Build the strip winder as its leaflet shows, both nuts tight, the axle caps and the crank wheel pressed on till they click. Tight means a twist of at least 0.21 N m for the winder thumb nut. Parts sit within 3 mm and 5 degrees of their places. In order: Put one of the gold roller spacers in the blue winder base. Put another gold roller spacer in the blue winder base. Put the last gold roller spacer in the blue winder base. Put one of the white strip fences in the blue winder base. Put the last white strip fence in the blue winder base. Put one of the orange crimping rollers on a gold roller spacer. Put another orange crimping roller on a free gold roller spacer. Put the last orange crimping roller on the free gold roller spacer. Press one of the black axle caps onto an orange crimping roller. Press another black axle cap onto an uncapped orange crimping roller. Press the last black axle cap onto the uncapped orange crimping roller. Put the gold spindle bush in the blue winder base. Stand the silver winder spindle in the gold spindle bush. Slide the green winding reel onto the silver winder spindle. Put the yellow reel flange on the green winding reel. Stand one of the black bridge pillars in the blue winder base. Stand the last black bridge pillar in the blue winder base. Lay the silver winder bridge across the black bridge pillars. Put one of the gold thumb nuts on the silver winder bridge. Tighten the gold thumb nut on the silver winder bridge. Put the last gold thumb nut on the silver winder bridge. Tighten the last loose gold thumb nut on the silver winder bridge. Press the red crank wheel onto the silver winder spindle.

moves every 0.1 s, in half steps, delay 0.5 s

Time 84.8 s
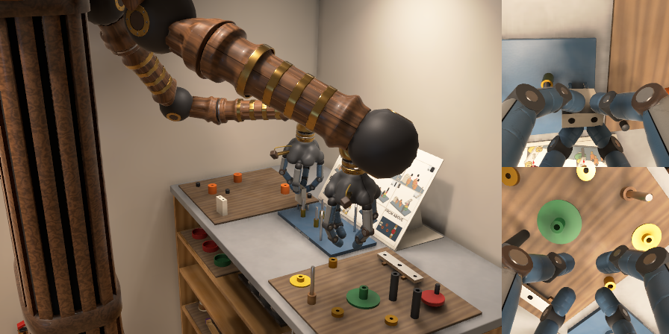C521 R559665555500600500456500590040t500470679i530500679m500530679r470500679e547569455 L538681671497599513405492532021t500520677i518504676m497480676r480496677e437610676

L493506502501490498500t498494497
L496510502t498494497
L497512500500498500500t498494497
L497514500t498494497
L497516500t498494497
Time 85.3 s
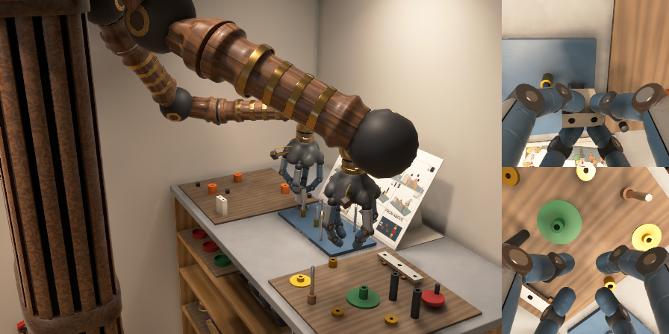C521 R559665555500600500456500590040t500470679i530500679m500530679r470500679e547569455 L537682671496599513405492529021t500520677i518504676m497480676r480496677e437610675

L497520500t498494497
L497520500t498494497
L496514499t498494497
L497508498t498494497
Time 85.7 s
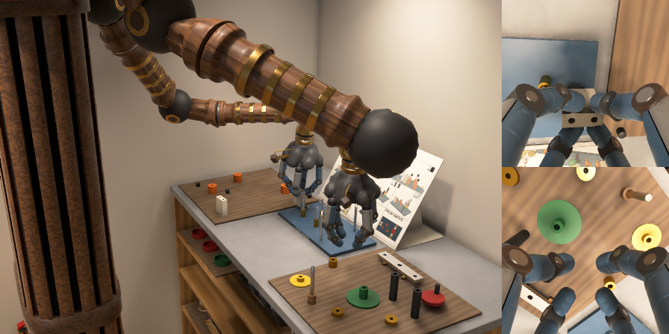C521 R559665555500600500456500590040t500470679i530500679m500530679r470500679e547569455 L537684671496599514404492526021t500520677i518504676m497480676r480496677e437611674

Lt498494497
L497500500t498494497m510506497
Lt498494497
Lt498494497
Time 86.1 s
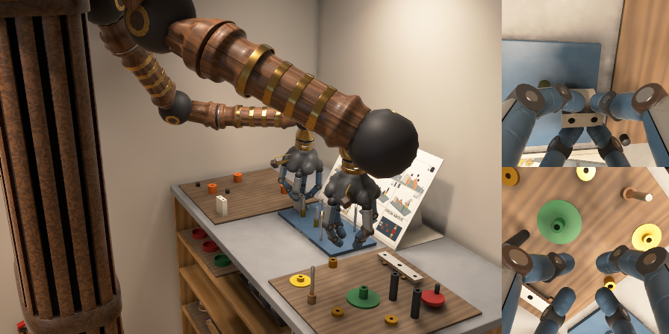C521 R559665555500600500456500590040t500470679i530500679m500530679r470500679e547569455 L537689671496599514404492526021t500520677i518504676m497480676r480496677e437612673

Lt499497499i497496499m504503499r505504498
L497498500t500501500i499500500m500501500r501500500
Li501500500m500499500r499500500
Lt500502500i502499500m501498500r498501500
Lt500502500i503499500m501497500r498501500
Lt500503500i503499500m501497500r497501500
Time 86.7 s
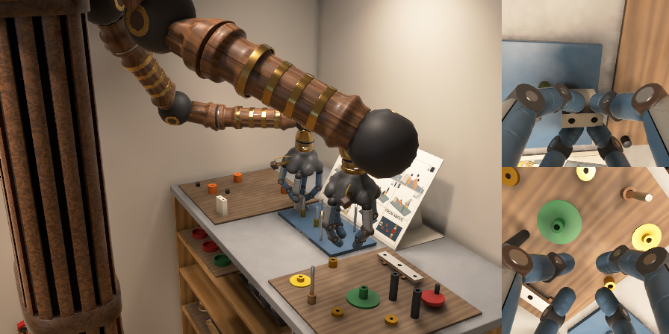C521 R559665555500600500456500590040t500470679i530500679m500530679r470500679e547569455 L537689671496599514404493526021t500520677i518504676m497480676r480496677e436612673

L497492500t500509500i511497501m502491500r491503500
L497480500t500508501i510496502m503491501r490504501
L493462505498500499500i509497502m503493502r493504501e499490517
L483446512497500498500i504498502m502496502e490488522
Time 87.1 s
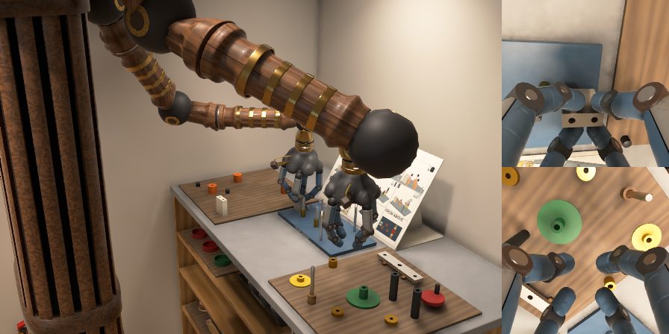C521 R559665555500600500456500590040t500470679i530500679m500530679r470500679e547569455 L537689671496599514404493526025t500523677i520505676m496479677r478494677e436612673

L471448523493500497500t500501501i502499501r499501501
L460464537485500496500r499501501
L459482539483500496500
L469492529485500496500m500499500
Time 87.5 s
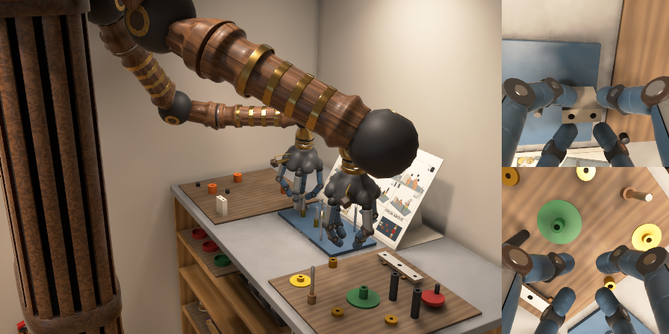C521 R559665555500600500456500590040t500470679i530500679m500530679r470500679e547569455 L537686671496599513404493526041t500531678i529502677m499470677r470498678e436612673

L483498515490500497500
hold
hold
hold
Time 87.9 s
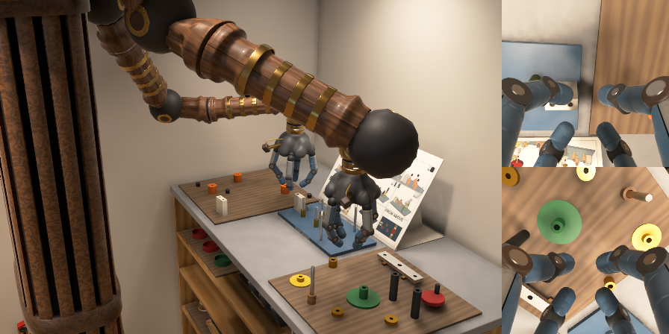C521 R559665555500600500456500590040t500470679i530500679m500530679r470500679e547569455 L530677677499600506403498526045t500532679i532501679m500468679r467500679e429612677

hold
Lt500504501i507499502m500496501r494500502
Lt500523506i534499507m500478506r470500507
Lt500546507i569500503m500451507r434500504
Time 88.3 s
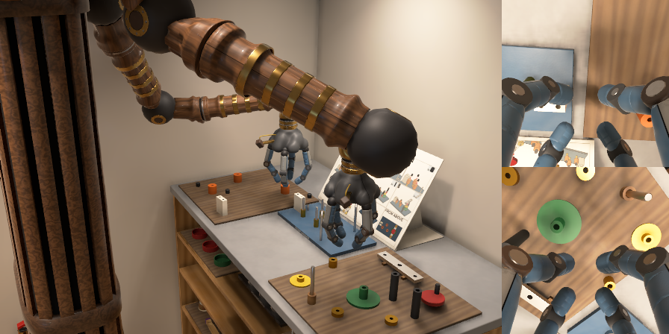C521 R559665555500600500456500590040t500470679i530500679m500530679r470500679e547569455 L528677679502600500403502526046t500532679i532501679m500467679r467500679e423613678

Lt500561501i588500488m500438500r413500489
Lt500550495i571500480m500444494r427500479
Lt500532493i541500481m500466493r456500480
Lt500516495i518500489
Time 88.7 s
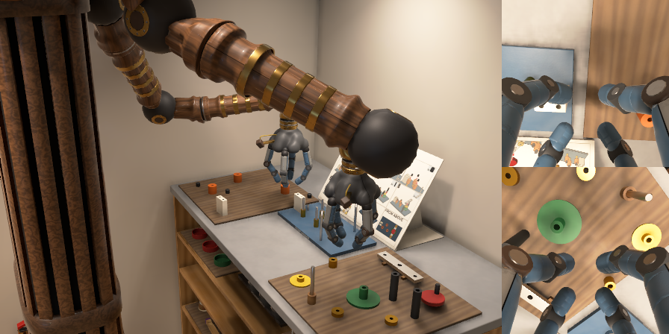C521 R559665555500600500456500590040t500470679i530500679m500530679r470500679e547569455 L528677679501600500403501526050t500535680i536500680m500465679r464500680e423613678

Li514500489r486500489
Li511500491r489500491
Lt500499500i505500495
L493494499501506498500t500488500i505500496m500505499
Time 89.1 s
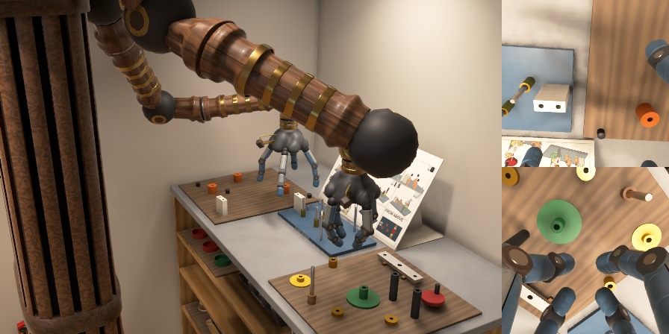C521 R559665555500600500456500590040t500470679i530500679m500530679r470500679e547569455 L528677679501600500403501526182t500600682i627500672m500399682r375500672e423613678

L488486498504516495500t500486500m500511499
L473478492506524492500t500489500m500511500
L448476484506526492500t500493500m500511500e442510502
L429478479506524492500t500495500m500512500e423500513
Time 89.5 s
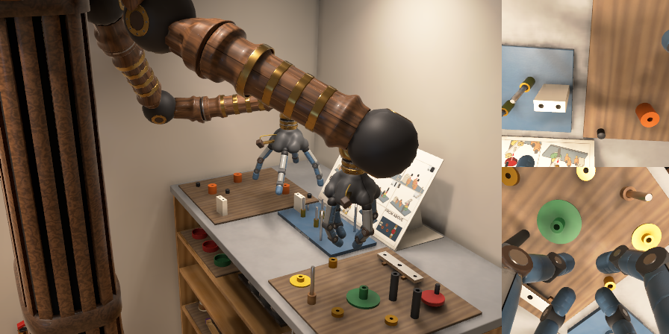C521 R559665555500600500456500590040t500470679i530500679m500530679r470500679e547569455 L528677679501600500403501526196t500611678i642500661m500390679r356500659e423613678

L418486475506524492500t500495500m500512500e412476540
L408496475505524494500t500494500m500512500e408460552
L402502475505524497500t500493500m500512500e403466535
L399504476505524497500t500493500m500512500
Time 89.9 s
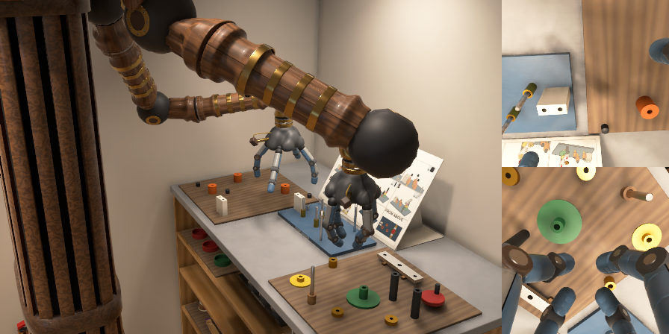C521 R559665555500600500456500590040t500470679i530500679m500530679r470500679e547569455 L524674678506600503408504539176t500597679i644500660m500401679r354500657e419614678

L401508477505524497500t500492500m500512500
L401512480508526496500t500492500m500512500
L402514485508526496500t500492500m500512500
L411518493508524496500t500492500m500512500
